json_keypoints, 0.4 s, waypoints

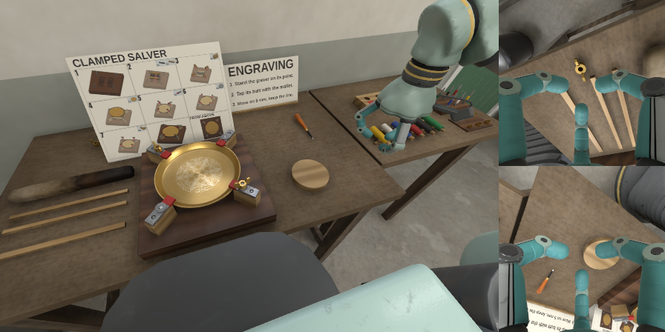R 350 -420 964, 0 0 -100, -6 100 0, 36, tips 0 -26 132, 23 13 133, -22 13 132. L 459 507 866, 0 0 -100, 99 14 0, 36, tips 0 26 133, 22 -13 132, -22 -13 132. Base. Head -17 49. Camera 99 -23 1288, 63 -20 -75, -30 -95 0
{"right": {"points": [350.2, -420.0, 1083.8, 351.9, -447.4, 963.7, 348.7, -391.7, 963.9], "thumb": [0.0, -25.7, 132.4], "index": [22.6, 13.1, 132.9], "middle": [-22.3, 12.9, 132.3]}, "left": {"points": [459.3, 507.2, 985.9, 486.3, 511.2, 865.8, 431.3, 503.3, 866.0], "thumb": [0.0, 25.9, 132.7], "index": [22.3, -12.8, 132.3], "middle": [-22.1, -13.2, 132.2]}, "base": [0.0, 0.0, 0.000], "head": [-0.302, 0.851]}

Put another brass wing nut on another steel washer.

{"right": {"points": [350.2, -420.0, 1083.8, 351.9, -447.4, 963.7, 348.6, -391.4, 964.0], "index": [22.5, 13.1, 132.9], "middle": [-22.4, 12.9, 132.2]}, "left": {"points": [457.0, 510.4, 962.3, 485.3, 511.3, 842.4, 429.5, 509.0, 842.2], "thumb": [0.0, 26.6, 132.3], "index": [22.6, -12.9, 132.5], "middle": [-22.5, -13.4, 132.2]}, "base": [0.0, 0.1, 0.000], "head": [-0.300, 0.851]}
